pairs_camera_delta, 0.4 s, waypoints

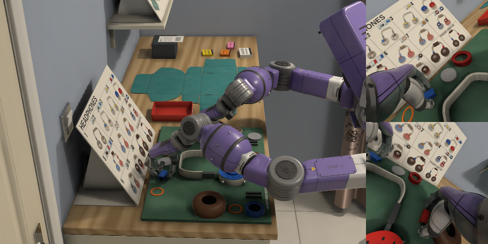R 82 59 1867, 5 83 55, -92 -17 34, 50, tips 15 14 124, 23 79 125, 6 79 125, -10 41 66. L -61 155 1705, -2 87 50, 95 18 -27, 27, tips 15 -26 125, 23 -69 125, 6 -68 125, -10 -40 66. Base. Camera 988, -3 -87 -48

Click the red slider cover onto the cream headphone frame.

R: position x=+0 y=-1 z=+0 rotation rx=-0.8 ry=-0.1 rz=+0.2 grip=-11 thumb thumb_x=+0 thumb_y=+6 thumb_z=+0 index index_x=+0 index_y=-7 index_z=+0 middle middle_x=+0 middle_y=-7 middle_z=+0 ring ring_x=+0 ring_y=+0 ring_z=+0 | L: position x=+0 y=+0 z=+0 rotation rx=-0.2 ry=+0.2 rz=-0.4 grip=-11 thumb thumb_x=+0 thumb_y=-7 thumb_z=+0 index index_x=+0 index_y=+4 index_z=+1 middle middle_x=+0 middle_y=+6 middle_z=+1 ring ring_x=+0 ring_y=+0 ring_z=+0 | base forward=+0 left=+0 turn_left=+0.0
